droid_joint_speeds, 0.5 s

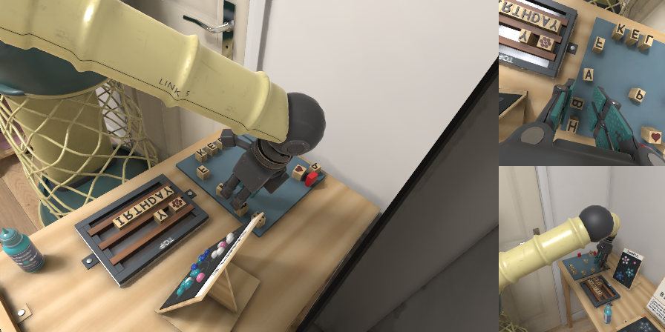R joints 114 17 47 80 -42 -76 44, 788 -53 65, -34 2 -94, 6 100 0, 33. Torso joints 556. Camera 1003 -379 536, -37 60 -71, 79 61 10

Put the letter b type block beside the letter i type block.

[0.00, 0.00, 0.00, 0.00, 0.00, 0.00, 0.00, 0.71, 0.000]
